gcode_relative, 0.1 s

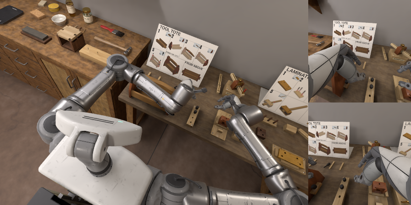R 645 -321 1038, 8 55 -83, 99 -15 0, 18, tips 15 27 134, 17 75 136, 6 47 80, -11 43 71. L 617 -174 1065, 31 -46 -83, -83 -56 0, 18, tips 15 -27 134, 16 -74 135, 7 -47 80, -11 -43 72. Base. Camera -10 -150 1815, 52 16 -84, 43 -90 10

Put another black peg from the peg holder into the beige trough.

T1 G91 G1 X4.4 Y-14.4 Z5.3 A-0.1 B-0.1 C-0.6 S17.5
T2 G91 G1 X0.3 Y-10.1 Z-19.9 A0.0 B0.0 C0.5 S17.3
